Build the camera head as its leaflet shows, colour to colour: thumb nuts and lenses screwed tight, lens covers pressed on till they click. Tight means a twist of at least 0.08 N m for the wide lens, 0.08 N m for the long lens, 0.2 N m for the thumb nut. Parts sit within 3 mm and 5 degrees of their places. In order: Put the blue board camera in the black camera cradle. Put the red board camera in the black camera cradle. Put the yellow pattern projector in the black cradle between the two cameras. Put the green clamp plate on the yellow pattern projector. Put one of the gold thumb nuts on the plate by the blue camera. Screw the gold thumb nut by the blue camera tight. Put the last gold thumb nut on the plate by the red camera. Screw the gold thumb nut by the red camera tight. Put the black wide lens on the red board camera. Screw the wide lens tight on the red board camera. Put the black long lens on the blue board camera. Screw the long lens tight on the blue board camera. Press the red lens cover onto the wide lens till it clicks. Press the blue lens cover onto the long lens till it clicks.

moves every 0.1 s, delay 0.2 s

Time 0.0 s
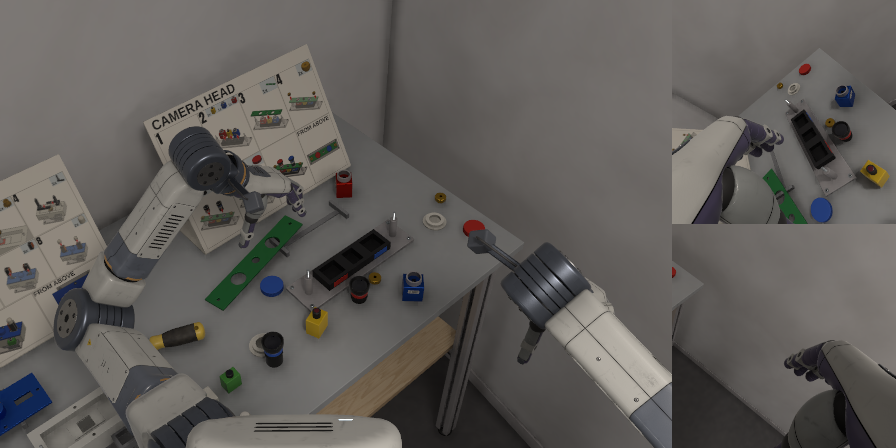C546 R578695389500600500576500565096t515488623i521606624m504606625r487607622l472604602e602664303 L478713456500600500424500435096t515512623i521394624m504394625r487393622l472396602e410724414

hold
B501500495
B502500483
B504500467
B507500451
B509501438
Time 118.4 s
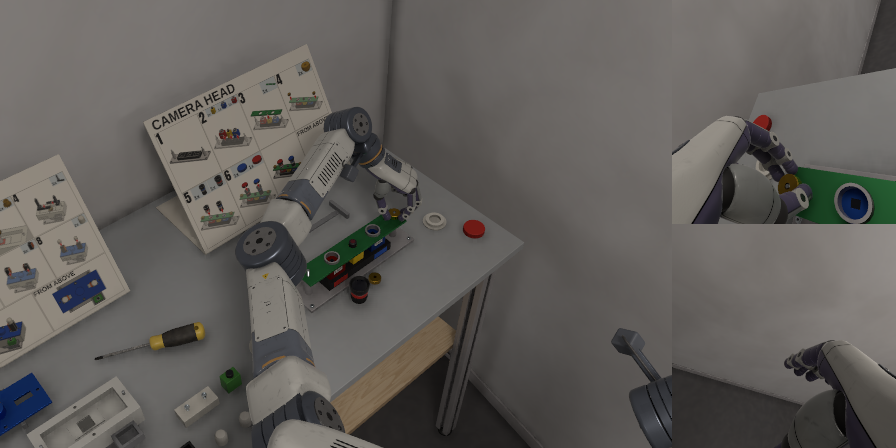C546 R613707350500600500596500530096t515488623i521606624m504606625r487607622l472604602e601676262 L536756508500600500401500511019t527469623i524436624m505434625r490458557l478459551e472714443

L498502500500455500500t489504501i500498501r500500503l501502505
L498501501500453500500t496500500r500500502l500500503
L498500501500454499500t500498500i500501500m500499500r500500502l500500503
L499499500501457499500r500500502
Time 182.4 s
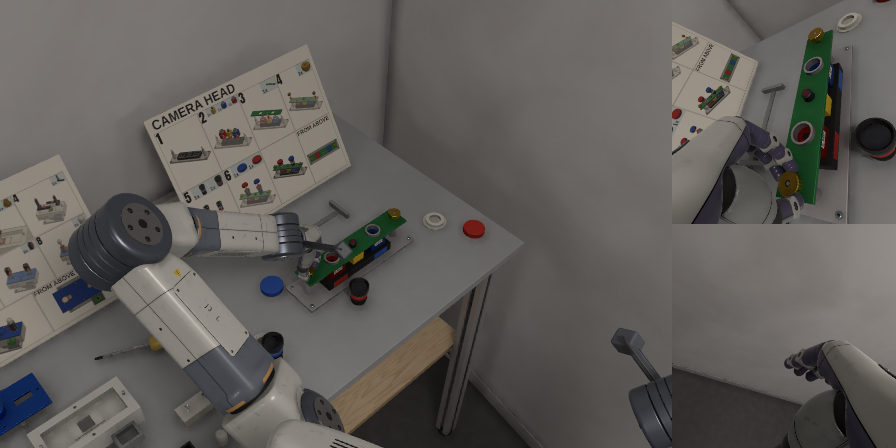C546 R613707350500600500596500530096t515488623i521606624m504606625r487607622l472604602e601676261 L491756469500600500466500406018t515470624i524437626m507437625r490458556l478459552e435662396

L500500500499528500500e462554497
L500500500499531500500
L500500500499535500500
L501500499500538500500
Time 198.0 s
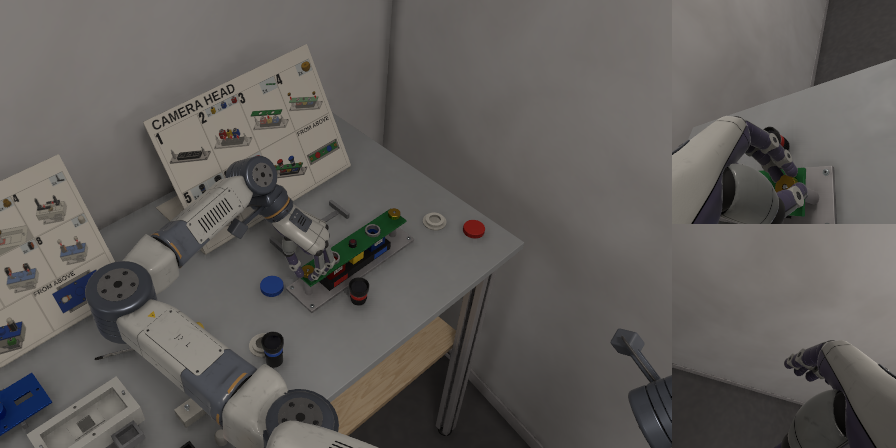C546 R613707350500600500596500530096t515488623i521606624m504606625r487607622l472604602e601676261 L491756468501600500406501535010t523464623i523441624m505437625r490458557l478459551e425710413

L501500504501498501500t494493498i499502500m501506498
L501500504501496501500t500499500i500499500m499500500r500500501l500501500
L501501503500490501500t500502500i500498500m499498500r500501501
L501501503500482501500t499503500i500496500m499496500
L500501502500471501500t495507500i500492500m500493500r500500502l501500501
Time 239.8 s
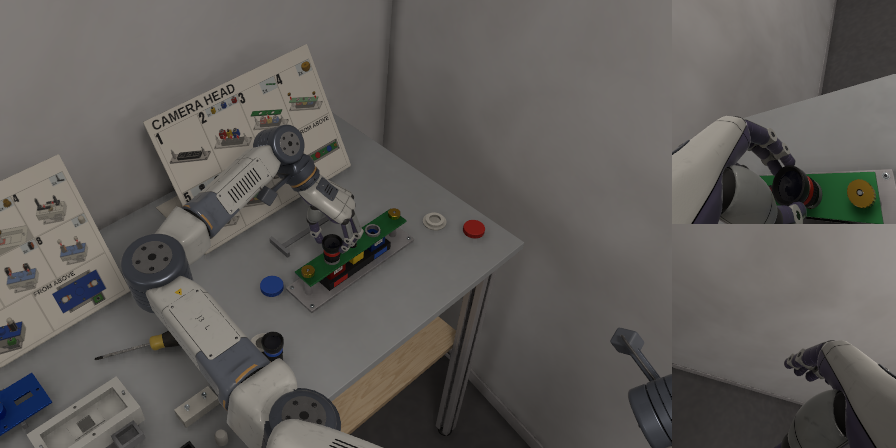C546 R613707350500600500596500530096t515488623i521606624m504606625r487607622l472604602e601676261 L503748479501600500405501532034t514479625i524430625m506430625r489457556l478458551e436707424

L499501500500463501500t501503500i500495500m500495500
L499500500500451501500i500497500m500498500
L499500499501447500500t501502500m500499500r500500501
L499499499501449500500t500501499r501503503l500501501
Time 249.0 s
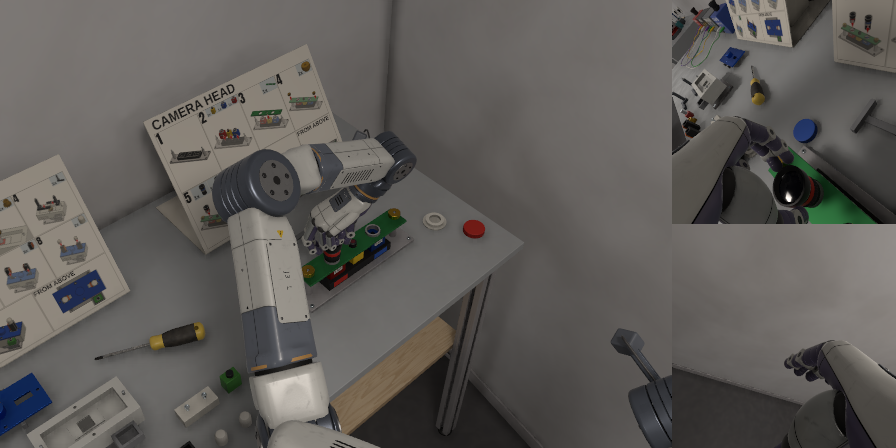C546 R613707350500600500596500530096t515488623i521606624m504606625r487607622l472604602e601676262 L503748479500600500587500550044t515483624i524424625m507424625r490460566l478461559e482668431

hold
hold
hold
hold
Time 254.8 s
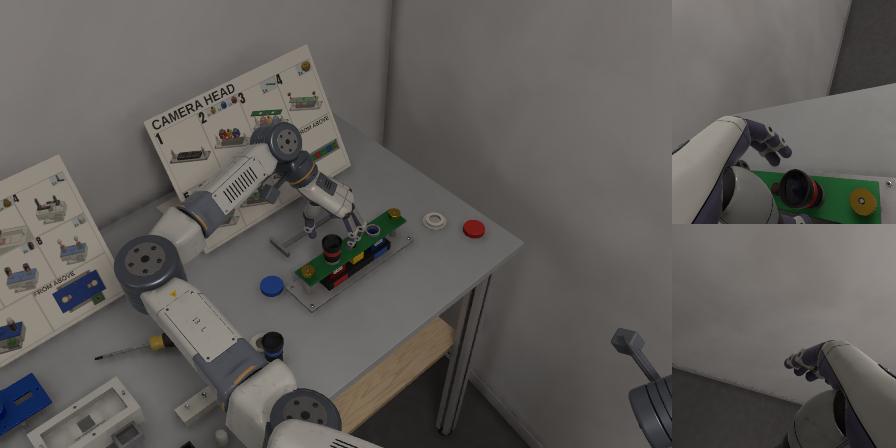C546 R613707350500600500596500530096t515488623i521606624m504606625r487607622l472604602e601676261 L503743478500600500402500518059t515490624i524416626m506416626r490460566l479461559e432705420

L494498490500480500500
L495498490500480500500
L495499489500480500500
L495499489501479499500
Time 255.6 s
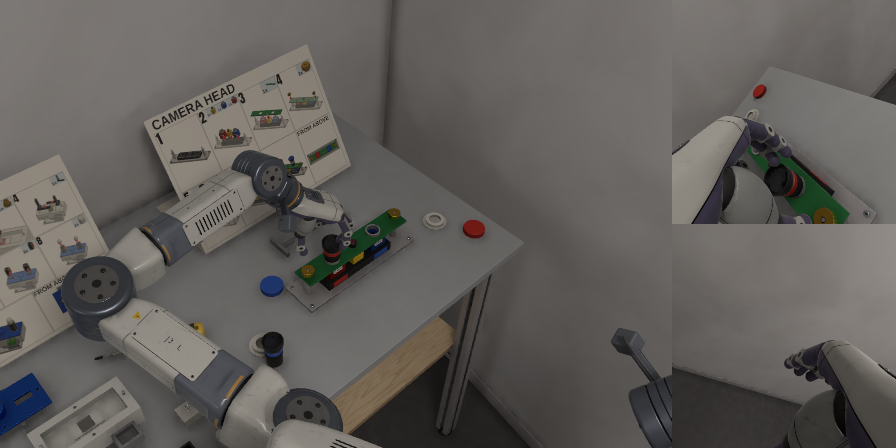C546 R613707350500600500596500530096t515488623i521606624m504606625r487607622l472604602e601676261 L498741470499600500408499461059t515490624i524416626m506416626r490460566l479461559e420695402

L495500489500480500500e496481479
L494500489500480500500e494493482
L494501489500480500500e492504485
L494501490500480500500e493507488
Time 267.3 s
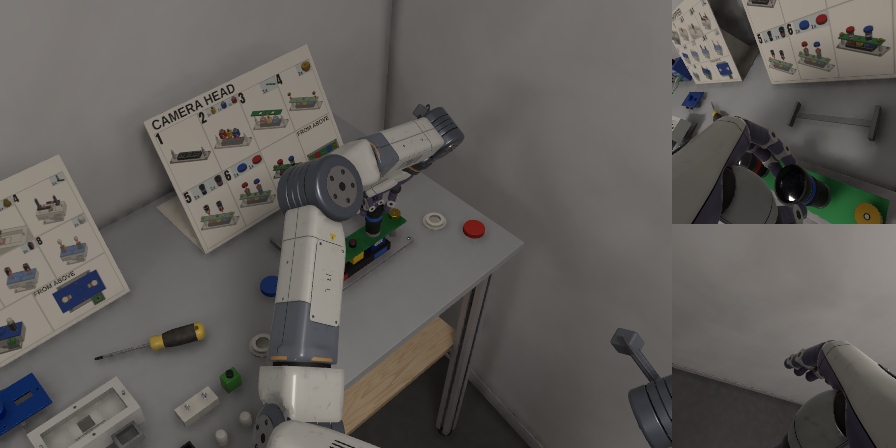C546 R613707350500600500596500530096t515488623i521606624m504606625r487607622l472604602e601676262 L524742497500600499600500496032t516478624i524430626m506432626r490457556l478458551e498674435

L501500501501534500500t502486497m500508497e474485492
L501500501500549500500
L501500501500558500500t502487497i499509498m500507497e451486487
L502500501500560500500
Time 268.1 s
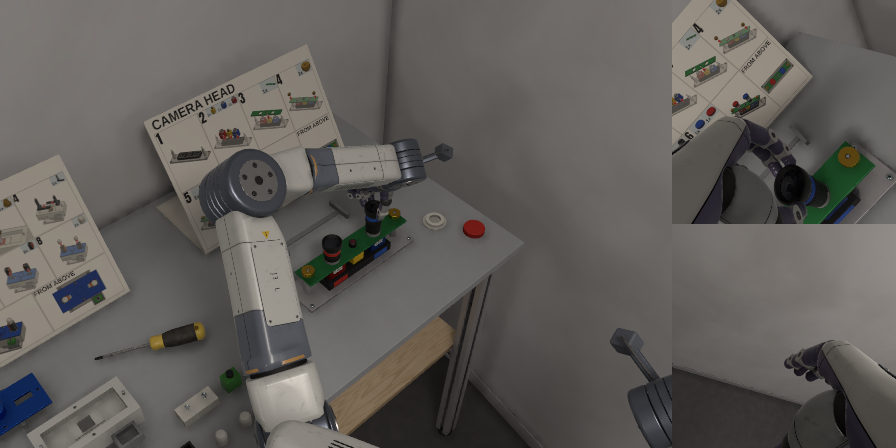C546 R613707350500600500596500530096t515488623i521606624m504606625r487607622l472604602e601676261 L523743498499600499528499404033t515478624i524430626m506432625r490457556l478458551e467668427

L502500499500550500500
L502500499500546500500
L502500498500543499500
L502500498500542499500
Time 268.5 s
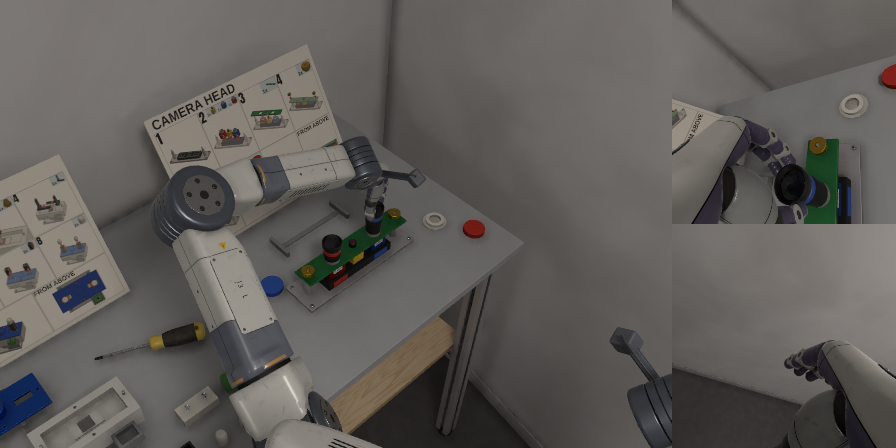C546 R613707350500600500596500530096t515488623i521606624m504606625r487607622l472604602e601676261 L524743498499600500459500409033t516478624i524430626m506432626r490457556l478458551e452675424

L502500498500543500500
L501500498500545500500
L501500498499549500500
L501500498499552500500
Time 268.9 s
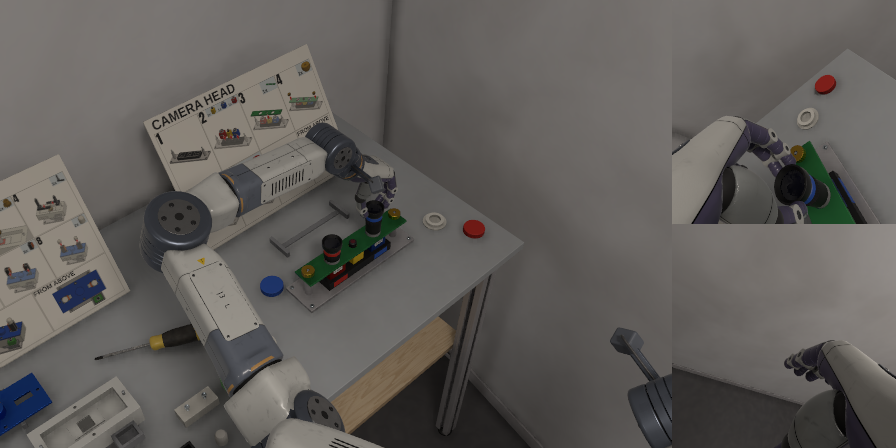C546 R613707350500600500596500530096t515488623i521606624m504606625r487607622l472604602e601676261 L524743498499600501415500447033t516478624i524430626m506432626r490457556l478458551e446691428

L501500498499556500500
L500500498499553500500
L500500497499535500500
hold
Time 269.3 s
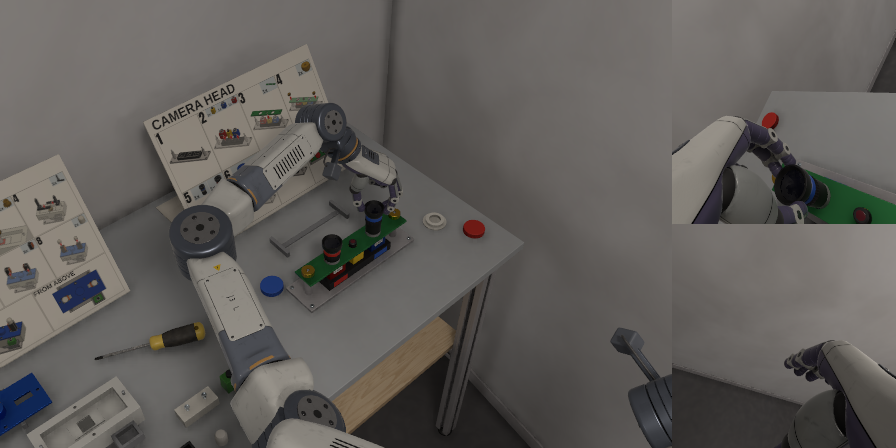C546 R613707350500600500596500529096t515488623i521606624m504606625r487607622l472604602e601676261 L524743498501600501401500517033t516479624i524430626m506432626r490457556l478458551e458706438

L499500498
hold
Lt502488498i499507499m500506498
L499500498500499500500t501494499i499503499m500503499
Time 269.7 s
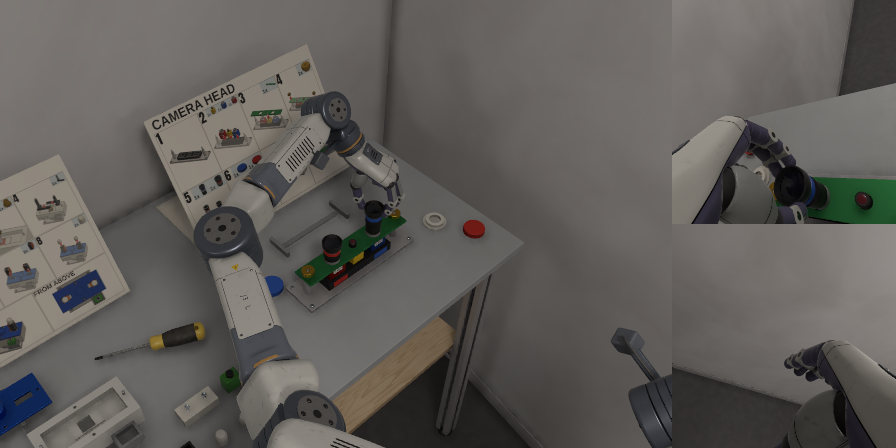C546 R613707350500600500596500530096t515488623i521606624m504606625r487607622l472604602e601676261 L524743498501600500404501529033t515479624i524431625m506432626r490457556l478458551e462708440

L499500498500497500500t500501500i500499500m500499500
L499500499500490501500t500502500i500497500m500497500
L499500499500481501500t501504500i500496500m500496500
L499500500500468500500t501504500i500496500m500496500
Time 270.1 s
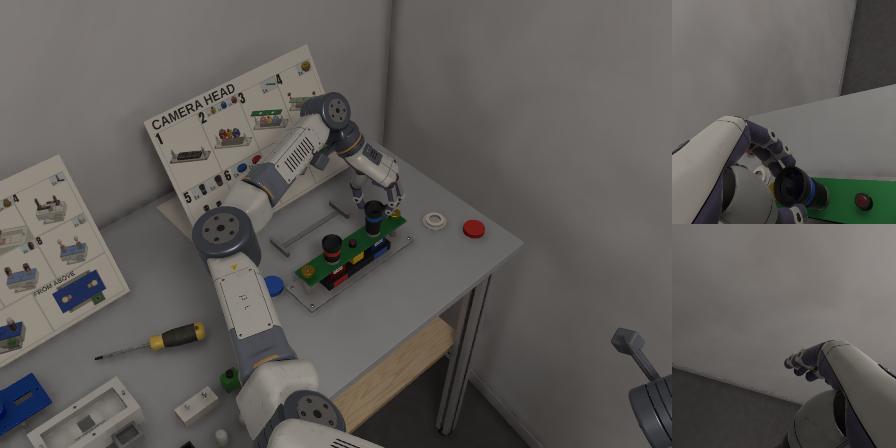C546 R613707350500600500596500530096t515488623i521606624m504606625r487607622l472604602e601676261 L524743498500600500403500524036t514481624i524429625m506430626r490457556l478458551e460707439

L499500500500454500500t501502500i500496500m500495500r500501501l500500501
L499500500500448500500t500499500r500502504l500502504
L500499499501450499500i500499500l500501503
L500499500501453499500r500501507l501502505
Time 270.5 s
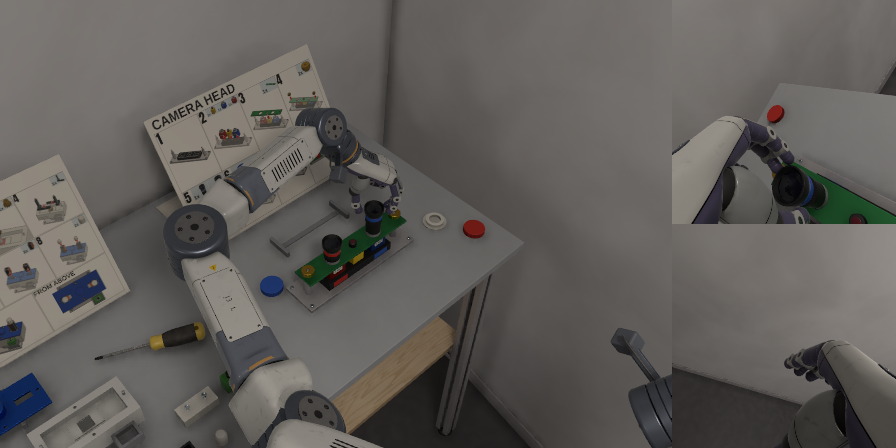C546 R613707350500600500596500530096t515488623i521606624m504606625r487607622l472604602e601676261 L524743498499600500405499469044t516484624i524424626m506425626r490458557l478459552e448697431

L501499500501456500500m501500500r500501505l500500503e504454484
L501500500501457500500r500501504l500500503
L501500500500458499500r500500502l500500502
L501500500500456499500r500500502l501501503
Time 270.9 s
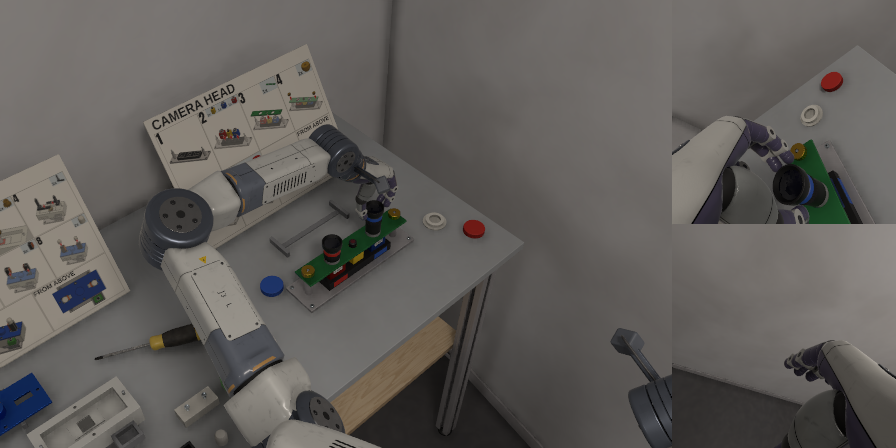C546 R613707350500600500596500530096t515488623i521606624m504606625r487607622l472604602e601676262 L524743498499600500441500420043t515482624i524424626m506424626r490460564l478460557e449680425

L500500500500455500500e536467499
L501500500500451500500
L501500501500446500500
L500500501501442500500e550492513
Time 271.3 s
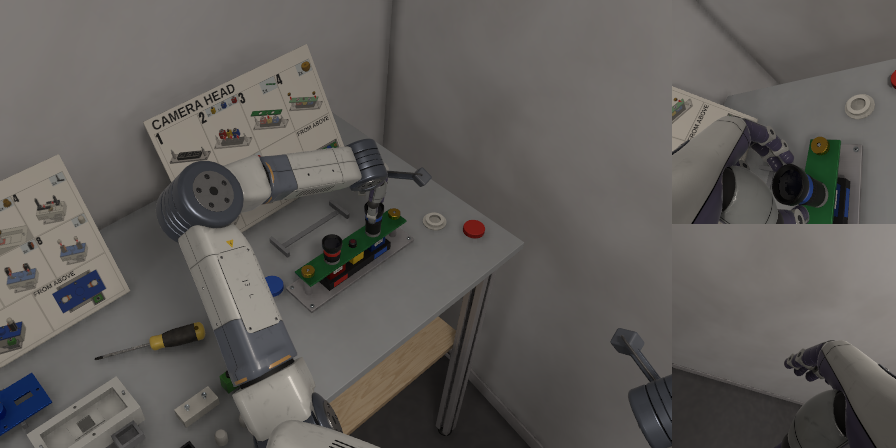C546 R613707350500600500596500530096t515488623i521606624m504606625r487607622l472604602e601676262 L524743498499600500499500400043t515482624i524424626m507424626r490460566l479461560e462667424

L500500501500441500500
L500500500500441500500e554503514
L500501500500440500500
L500500500500441500500
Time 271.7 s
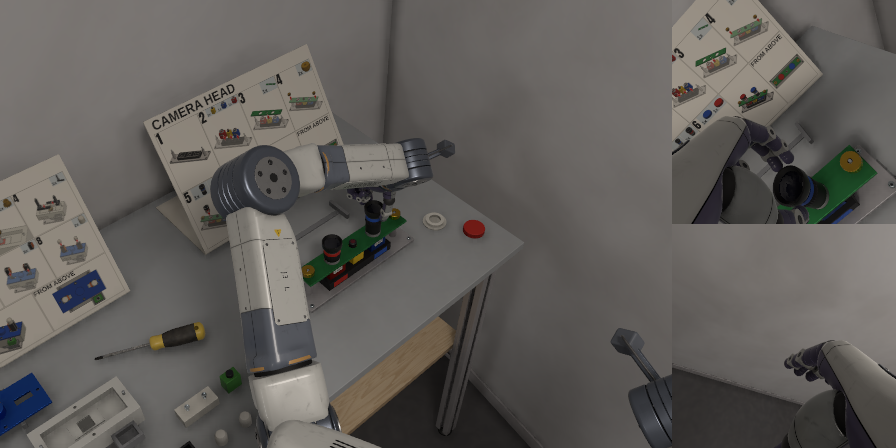C546 R613707350500600500596500529096t515488623i521606624m504606625r487607622l472604602e601676262 L524742498500600500571500429043t515482624i524424626m507424626r490460566l479461560e482666429

L500500500499441499500e548523514
L499500500499441499500
L500500500500442500500
L500501500500456500500
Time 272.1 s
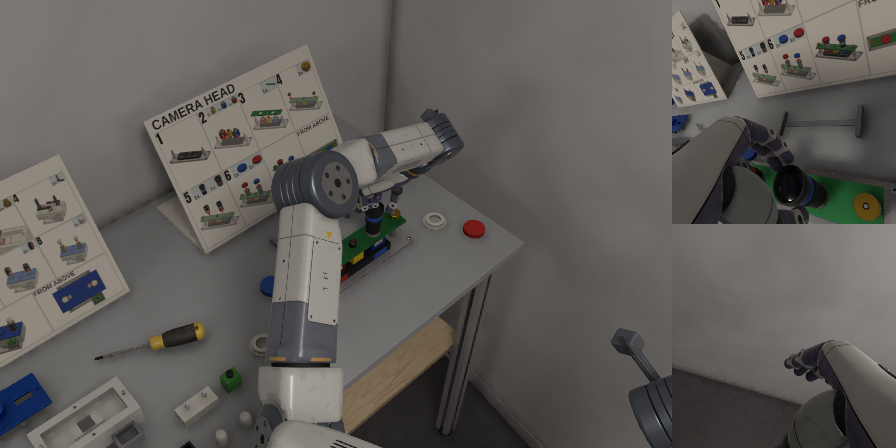C546 R613707350500600500596500530096t515488623i521606624m504606625r487607622l472604602e601676262 L524742498500600500600500504043t515482624i524424626m507424626r490460566l479461560e502674435

L500501500500478500500
hold
L499499499
hold
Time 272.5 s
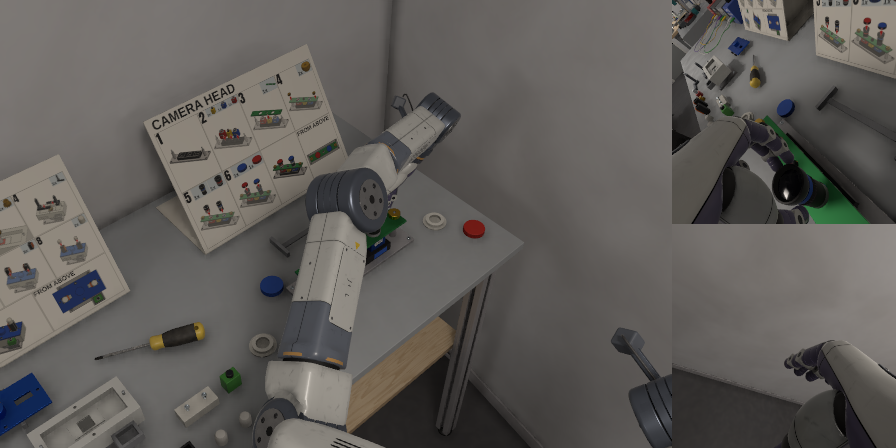C546 R613707350500600500596500530096t515488623i521606624m504606625r487607622l472604602e601676261 L524743498500600500590500543043t515482624i524424626m507424626r490460566l479461560e509682438

Lt500495500i500505500m500506500
L500501501500501499500
L499500501500502499500t500495500i500506500m500506500
L499500500500504500500t500501500i500506500m500501500
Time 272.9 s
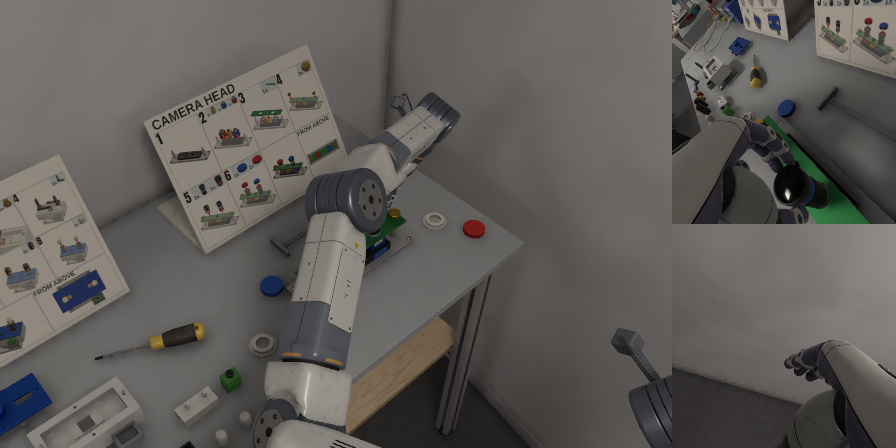C546 R613707350500600500596500530096t515488623i521606624m504606625r487607622l472604602e601676261 L524743498500600500591500542036t515479624i524428626m507428626r490460566l479461560e508682438

L499500500500505500500t500496500i499502500m500503499
L500500500500508500500t500490498i499502499m500504498r500500498l500500498
L500500500500512500500t501487498i499503499m500505498r500500497
L500500500500520500500t500491498i500503499m500503499l501500497
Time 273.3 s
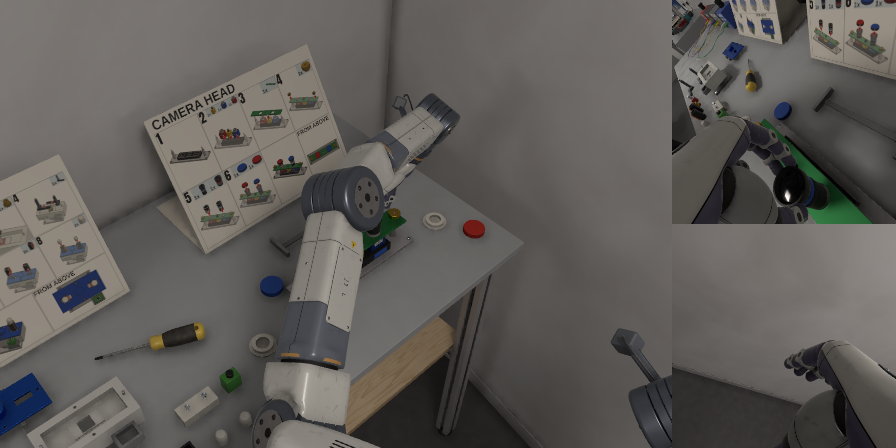C546 R613707350500600500596500530096t515488623i521606624m504606625r487607622l472604602e601676261 L524743498500600500594500534034t515479625i523429626m507430625r490460565l479461559e507680437

L500500500500529500500t500490498i500505499m500505499r500500497e484480492
L500500500500541500500r500500497l501499497
L500499500500550500500
L500500500500555500500t501489498i499505499m499506498r500500497l500500498e456477487
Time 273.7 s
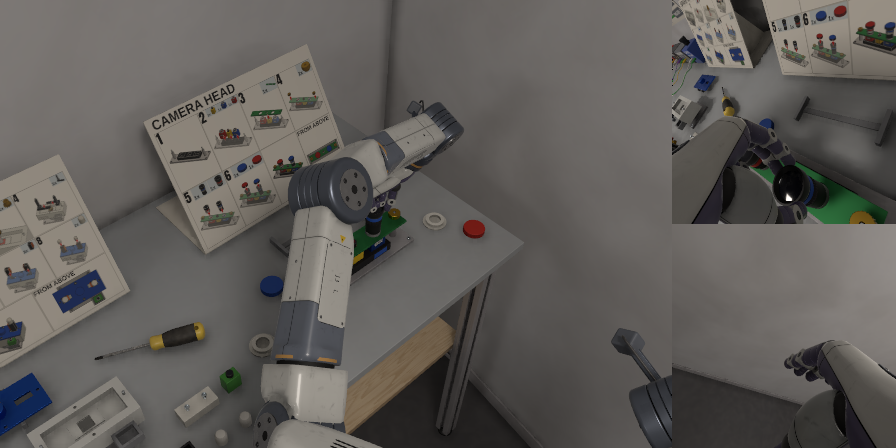C546 R613707350500600500596500530096t515488623i521606624m504606625r487607622l472604602e601676261 L524743498500600500600500497034t515478624i524430625m507430625r491460562l479461556e500673434

L500500500500556500500t501488498i499506499m499507498l500500498
L500499500500556500500t501487497r499500497l500500498
L500500500500556500500r499499498l500499498e448494486
L500500500500556500500
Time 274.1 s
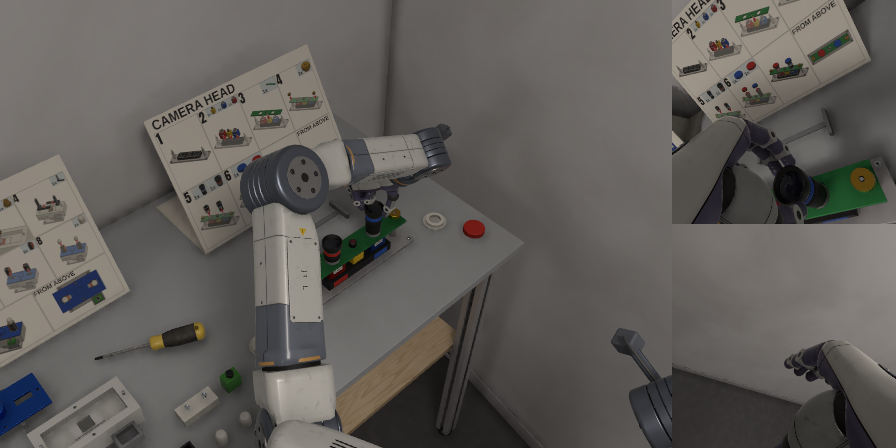C546 R613707350500600500596500530096t515488623i521606624m504606625r487607622l472604602e601676261 L524743498500600499570500428033t516478624i524430625m506430625r491460559l479460553e481666430

L500500499500555500500r500499499l500499499e451504485
L500500499500554499500
L500500499500551499500
L500500500500548499500t499488498i499507499r500499499l500499499
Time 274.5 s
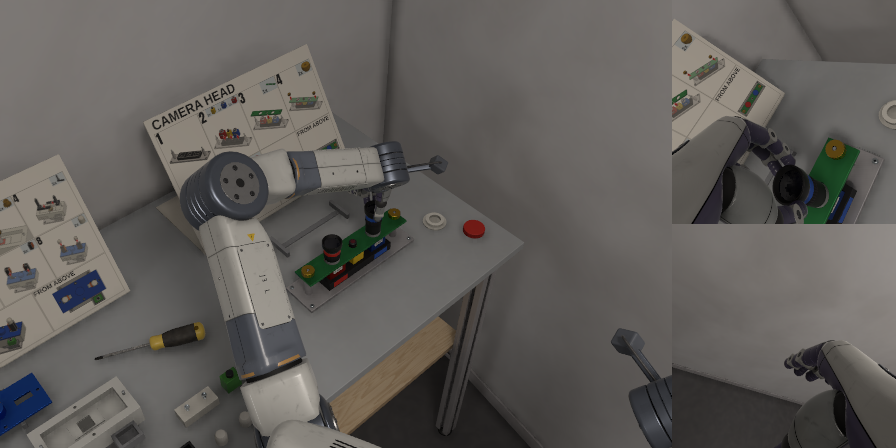C546 R613707350500600500596500530096t515488623i521606624m504606625r487607622l472604602e601676261 L524743498499600500500500400033t516478624i524429626m506430625r490459557l478459552e462668424

L500500500500544500500
L500500500500542500500
L499500500499542500500i499507498r499498499
L499500500499543500500
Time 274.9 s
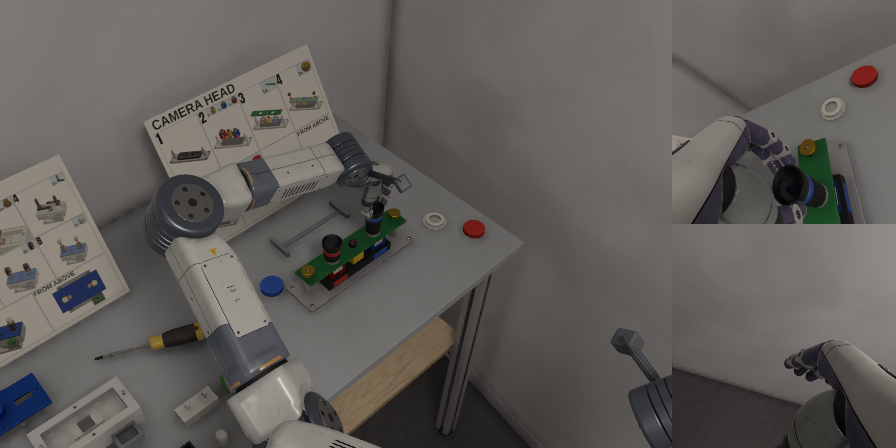C546 R613707350500600500596500530096t515488623i521606624m504606625r487607622l472604602e601676261 L524743498499600501441500420033t515478624i524430626m506430626r490458556l478458551e448680425

L499500500500546500500
L499500500500550500500
L500500500500554500500
L500500501500556500500
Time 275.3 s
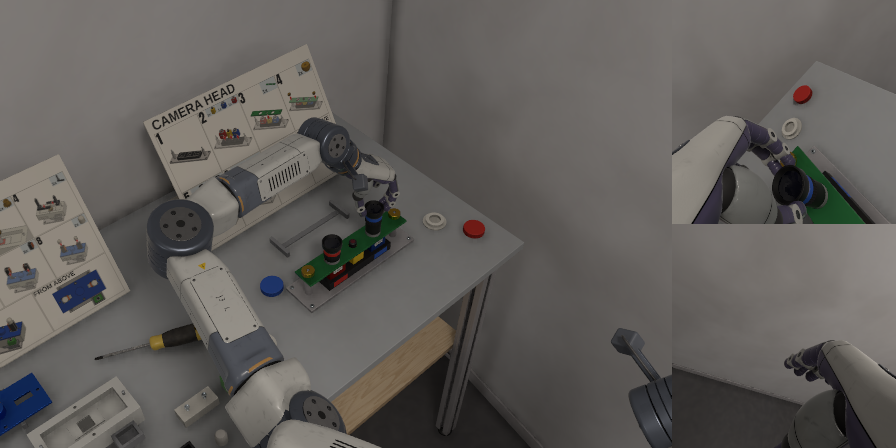C546 R613707350500600500596500530096t515488623i521606624m504606625r487607622l472604602e601676261 L524743498500600500405500470033t515478624i524430625m506430626r489457555l478458551e448697431

L500500500500545500500
L500500500500524500500
hold
L499500500
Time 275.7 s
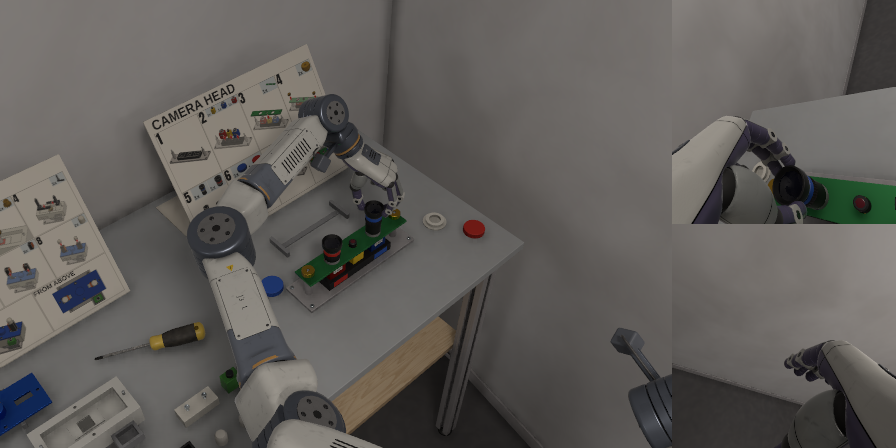C546 R613707350500600500596500530096t515488623i521606624m504606625r487607622l472604602e601676262 L524743498501600500404501528033t515478624i524430625m506430626r489457555l478458551e461708440

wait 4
L499500501
hold
hold
L499500500500498500500t500490498i500505499m500505498
L499500500500495500500t500497500i500502500m500502500
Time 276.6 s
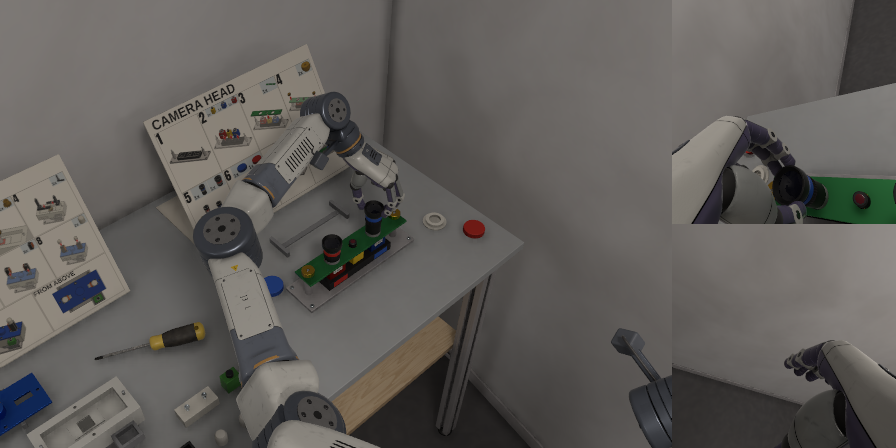C546 R613707350500600500596500530096t515488623i521606624m504606625r487607622l472604602e601676261 L524743498500600500404500529033t515478624i524430625m506430626r489457555l478458551e462708440

L499500500500488500500t500501500i500499500m500499500
L499500500500478500500t500503500i499497500m500497500
L499500501500463501500t500505500i499495500m500496500
L499500500500450500500t500504500
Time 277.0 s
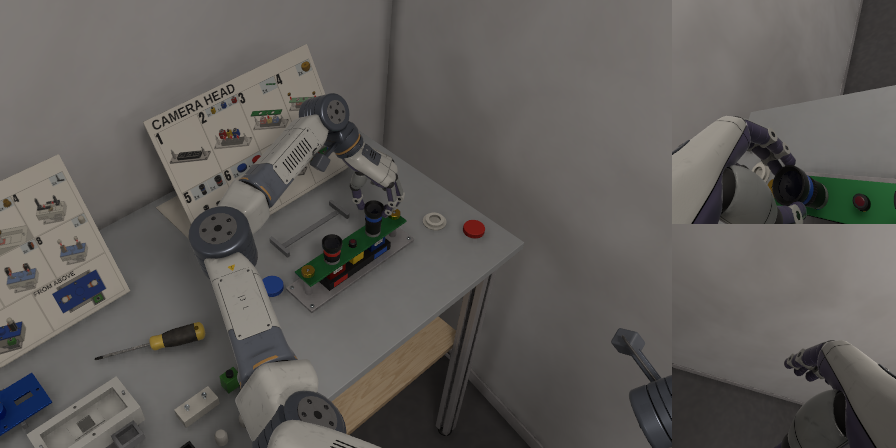C546 R613707350500600500596500530096t515488623i521606624m504606625r487607622l472604602e601676262 L524743498500600500402500518036t514479625i524428626m506428626r489457555l478458551e457705437

L500500499501447500500i500498500e472461474
L501500499501449499500m500498500r500501502l500501501
L502499499501453499500t501500500
L502500499501456499500r500502506l501502505
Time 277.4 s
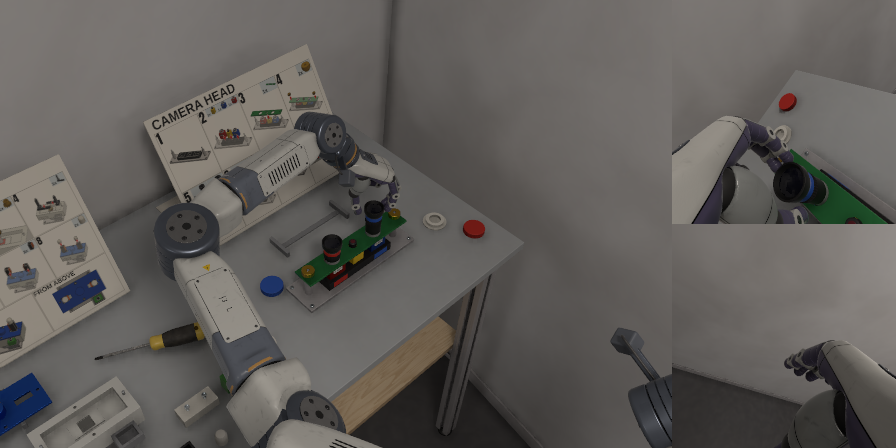C546 R613707350500600500596500530096t515488623i521606624m504606625r487607622l472604602e601676261 L523743498498600500411499455044t514483625i523424626m506425626r489457555l478458551e446691428

L501500500500458499500r500501504l501501503e521452489
L501500500500457499500t500499500l501502504
L501500500500456500500m500501499r501502504l501502503
L501500500500454500500
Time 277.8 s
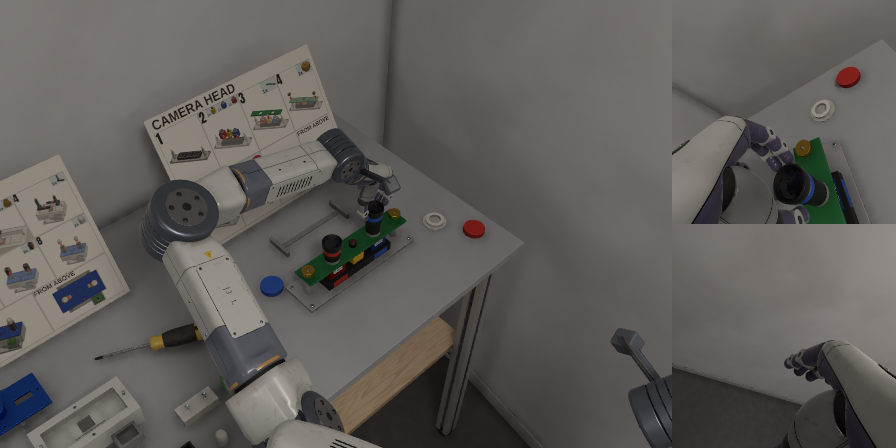C546 R613707350500600500596500530096t515488623i521606624m504606625r487607622l472604602e601676262 L523743498499600500453500412044t515483625i523424626m506424626r490459561l478460555e453672423

L500500500500449500500r500501503
L500500501500444500500r500500502l500500501e549487509
L500500501500441500500
L501500500500440500500r500499501l500499501e555501514
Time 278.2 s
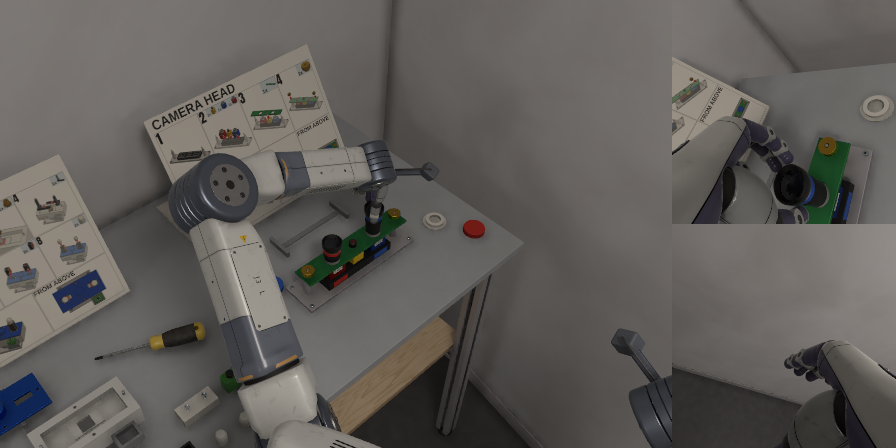C546 R613707350500600500596500530096t515488623i521606624m504606625r487607622l472604602e601676262 L524743498499600499518500402043t515482625i523424626m506425625r490461564l479462558e470664425

L500500500500441500500l500499501
L500501500500441500500e553514514
L499501500500441500500l500500501
L500500500500441500500
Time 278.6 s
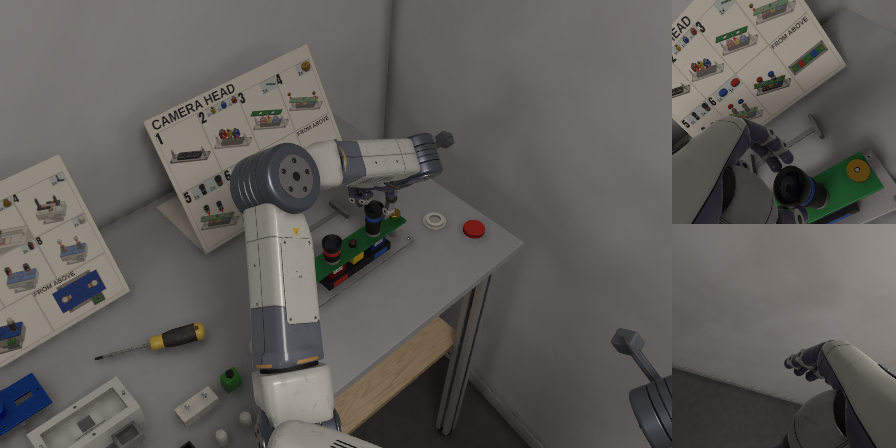C546 R613707350500600500596500530096t515488623i521606624m504606625r487607622l472604602e601676262 L524742498500600500584500446043t515482625i523424626m506425625r490460566l479461559e491666431

L500500500499441499500
L500501500499447499500
L499501500499467499500
L499500500500487500500
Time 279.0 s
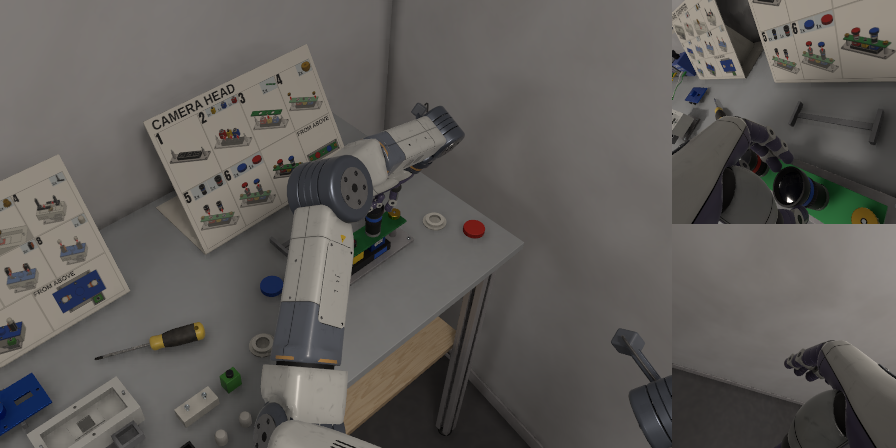C546 R613707350500600500596500529096t515488623i521606624m504606625r487607622l472604602e601676261 L524742498500600500597500524043t515482625i523424626m506425625r490460566l478461560e507679437

hold
L500499499
Lt500498500i500502500
L501500500500501500500t500495500i500505500m501504500
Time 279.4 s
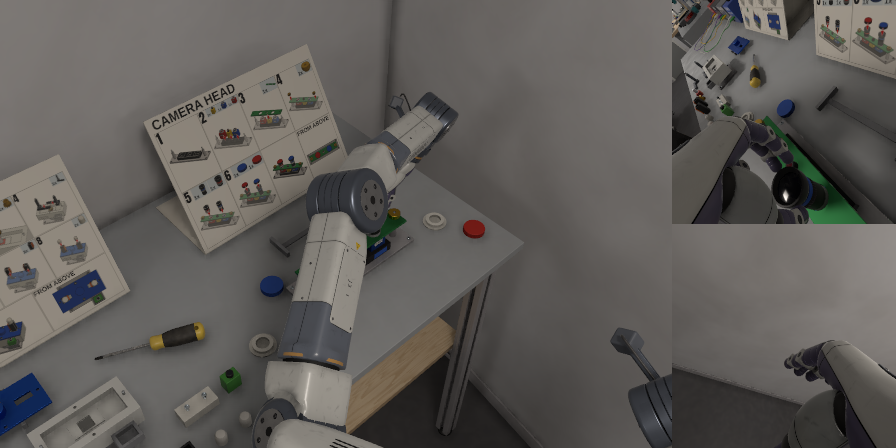C546 R613707350500600500596500530096t515488623i521606624m504606625r487607622l472604602e601676262 L524743498500600500590500543043t515482625i523424626m506425625r490460566l478461560e509682437

L501500500500502500500t500495500i500505500
L501500500500503500500t500495500i500505500m500504500
L500500499500504500500t500501500i500506500m500504501
L500500499500507500500i500501500m500502501
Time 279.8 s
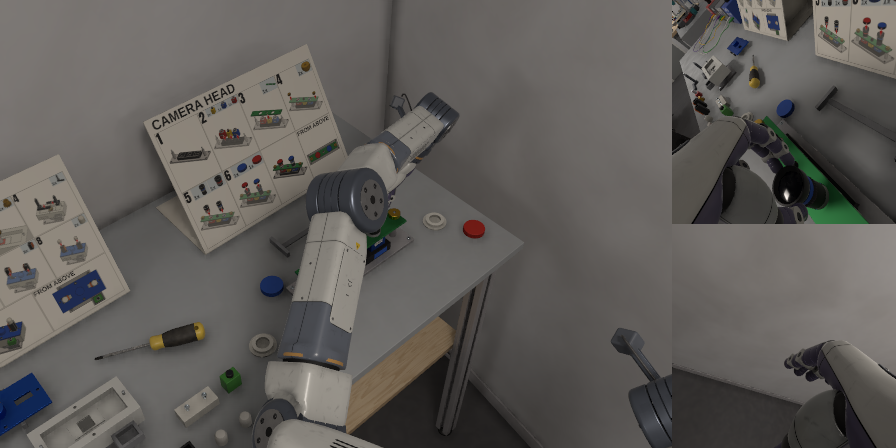C546 R613707350500600500596500530096t515488623i521606624m504606625r487607622l472604602e601676261 L524743498500600500591500541036t515479625i523428626m507428625r490460566l478461560e509681437

L501500500500510500500t500494498i500502499m500501499e497490496
L501500500500516500500t500487498i500503499m500502499r500500497l501499498
L501500500500523500500t500484497i499506499m500504498
L500500500500535500500t500487497r500500497l501500497
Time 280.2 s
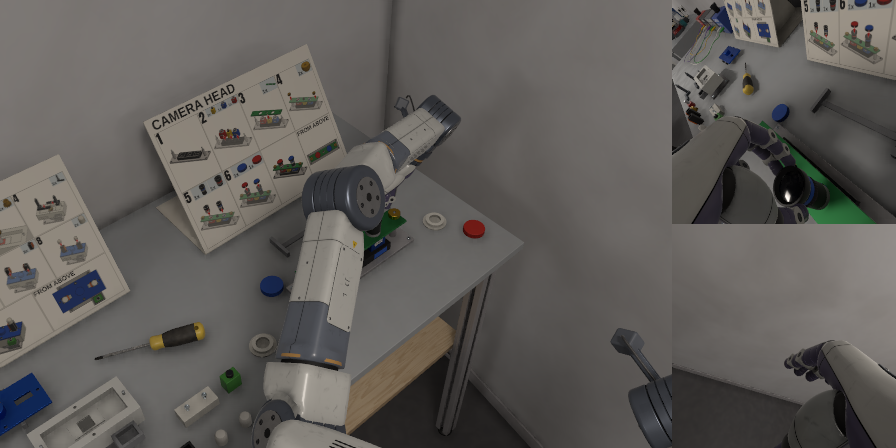C546 R613707350500600500596500530096t515488623i521606624m504606625r487607622l472604602e601676261 L524743498500600500596500528034t516478624i524429626m506429625r490460565l479461559e507678436

L499500500500546500500t500488498i499508498m500506498r500500497l500500497e469473487
L499499500500553500500
L500499500500556500500r500500497l500500498
L500500500500557500500t501487497r500500497l501499498e450483486
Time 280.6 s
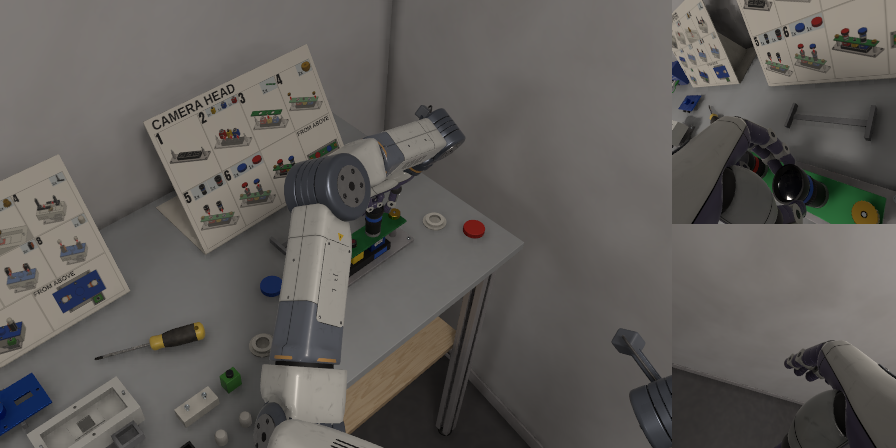C546 R613708350500600500596500530096t515488623i521606624m504606625r487607622l472604602e601676261 L524743498500600500598500479033t515478624i524429625m507429625r490460562l479461556e496668432

L500500500500556499500
L500499500500556500500t502487497r500499498l500499498e448495486
L500500500500556500500
L500499500500554500500e451508488
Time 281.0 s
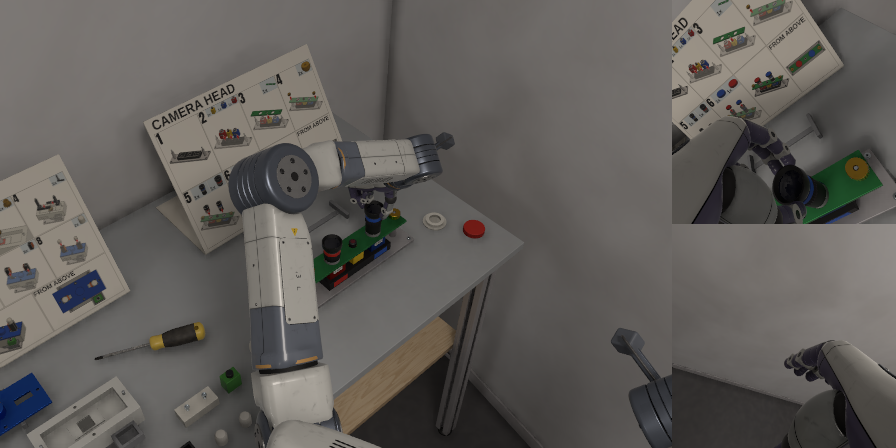C546 R613707350500600500596500530096t515488623i521606624m504606625r487607622l472604602e601676261 L524743498500600499546500411033t515478624i524429625m507429625r491460558l479460553e475664427

L500500500500551499500r499499498l500499498
L501500500500548499500
L501499499500545500500
L500499500501544500500r500498499
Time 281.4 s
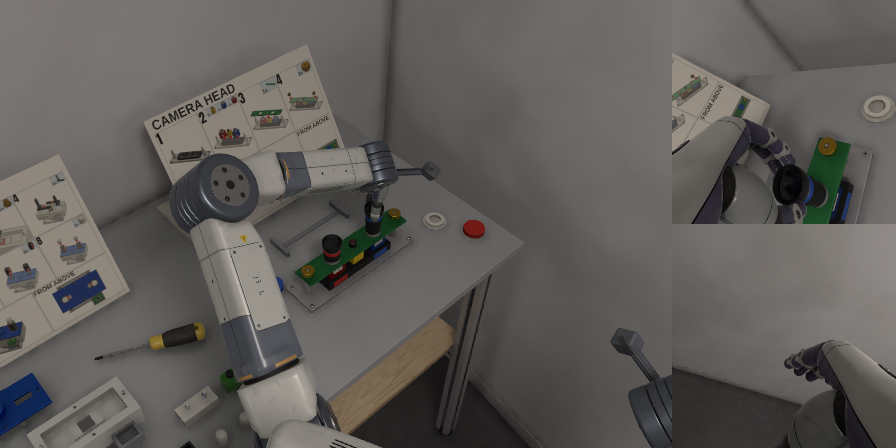C546 R613707350500600500596500530096t515488623i521606624m504606625r487607622l472604602e601676261 L524743498500600499476499403033t515477624i524429625m507429625r490458556l478458551e457670423

L500500500501543500500
L500500500500543500500
L500500500500544500500
L500500500500548500500
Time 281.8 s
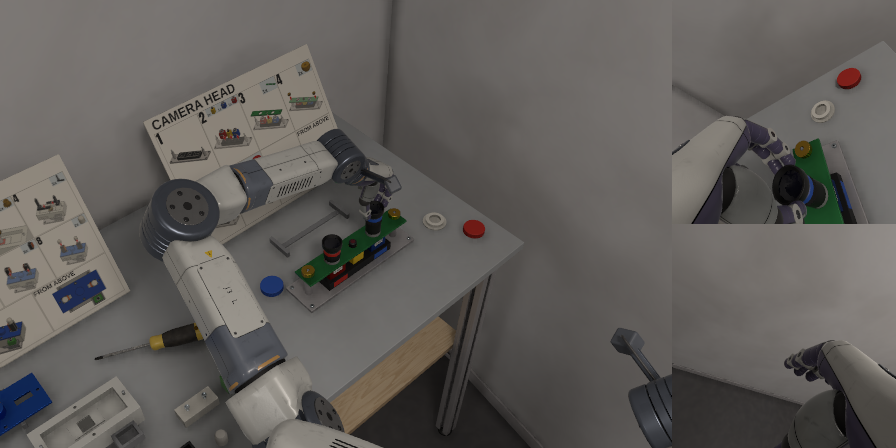C546 R613707350500600500596500530096t515488623i521606624m504606625r487607622l472604602e601676261 L524743498500600500431500428033t515477624i524429625m507429625r490457555l478458551e447686426

L501500500500551501500
L501500500500555501500
L501500500500554500500
L500500499500538500500
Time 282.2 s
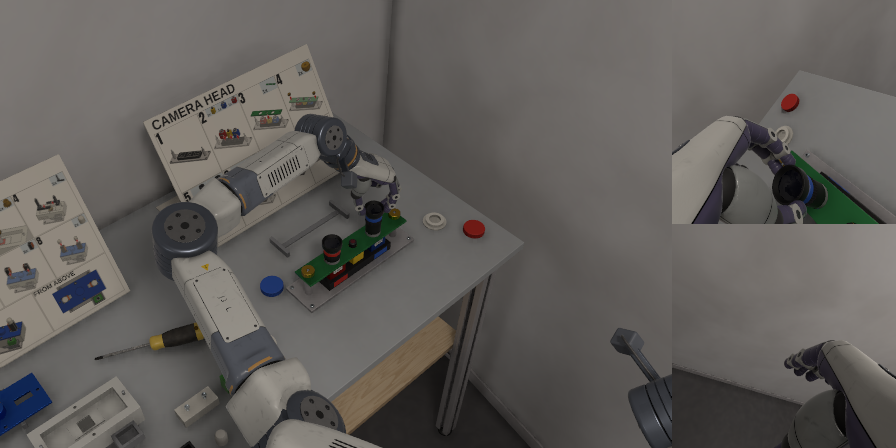C546 R613707350500600500596500530096t515488623i521606624m504606625r487607622l472604602e601676261 L524743498500600500401500486033t515478624i524430625m507429625r490457555l478458551e453702435

L500500499500516500500
hold
hold
L500500500500500501500
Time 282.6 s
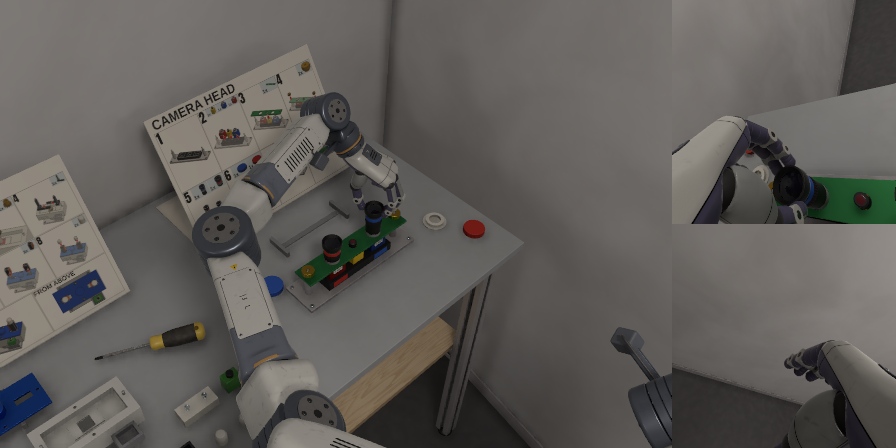C546 R613707350500600500596500530096t515488623i521606624m504606625r487607622l472604602e601676261 L524743498501600500404501529033t516478624i524430625m507430625r490457555l478458551e462708440

hold
hold
L500500499500497501500t501492499i499503499m500502499
L500500500500494501500t500499500i500501500m500501500
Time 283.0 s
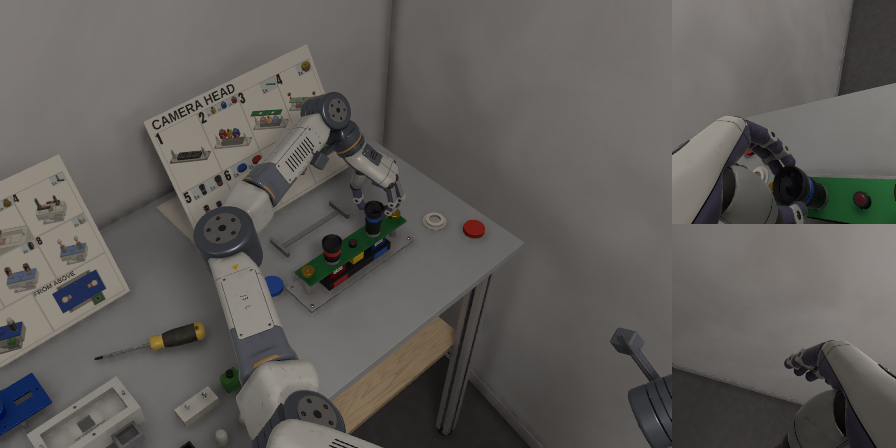C546 R613707350500600500596500530096t515488623i521606624m504606625r487607622l472604602e601676261 L524743498500600500404500530033t515478624i524430625m507430625r490457555l478458551e462708440

L500500500500487500500t500502500i500498500m500498500
L500500500501478500500t500504500i500496500m500496500
L499500500501463500500i500496500m500496500
L499499500500451500500
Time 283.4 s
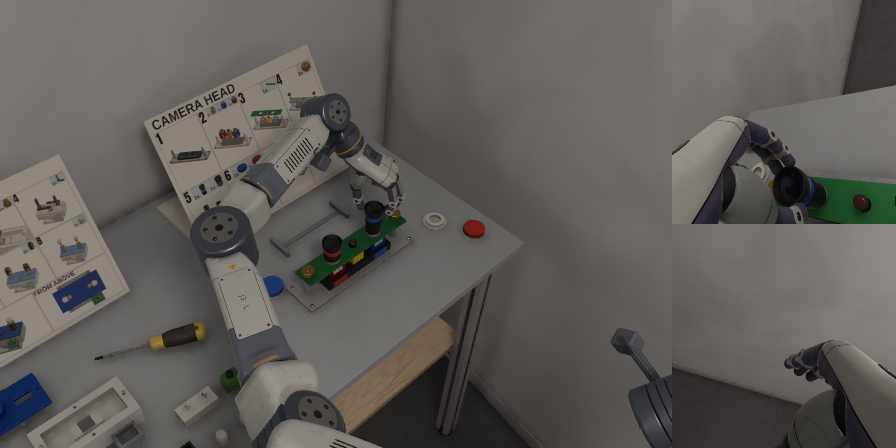C546 R613707350500600500596500530096t515488623i521606624m504606625r487607622l472604602e601676261 L524743498500600500402500518037t515481625i524429625m507429625r490457555l478458551e457705437

L499499499500447500500i500498500m500498500r500501502l500501501
L500500499501449500500r500502506l500502505e485456477
L500500500501453499500t500499500r500502504l500501504
L500500500501456499500r500503504l501501506
